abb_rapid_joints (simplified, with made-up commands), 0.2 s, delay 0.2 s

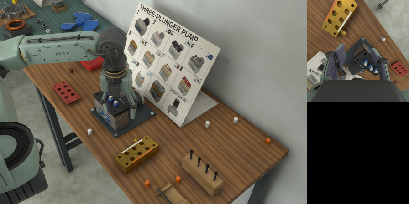R joints -88 100 73 125 -107 -98 92, 568 153 122, 0 1 -100, -75 67 0, 72. Torso joints 618. Base. Camera 258 -492 826, 41 60 -69, 82 -57 -1
MoveAbsJ [-88.1,99.7,73.0,124.9,-107.3,-98.1,92.3], v10, fine, tool0;
g_MoveTo 72.0;
Set_torso [617.6];
Set_base [0.0,0.0,0.0];

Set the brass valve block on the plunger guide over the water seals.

MoveAbsJ [-78.7,96.3,74.5,132.1,-105.2,-97.3,110.5], v300, fine, tool0;
g_MoveTo 72.2;
Set_base [-0.1,0.1,0.0];
